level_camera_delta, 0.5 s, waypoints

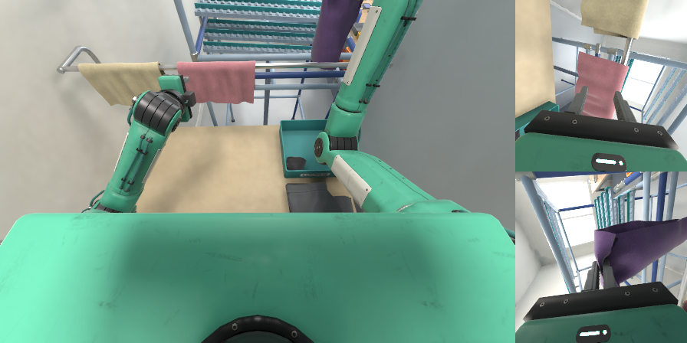R 244 137 619, -2 33 94, 1 94 -33, 8. L -217 356 473, -2 41 91, 0 -91 41, 50. Base. Head 0 62. Camera 830, 0 88 47, 100 0 0

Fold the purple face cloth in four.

R500571493493501500498 L500500500 B500500500 E500500
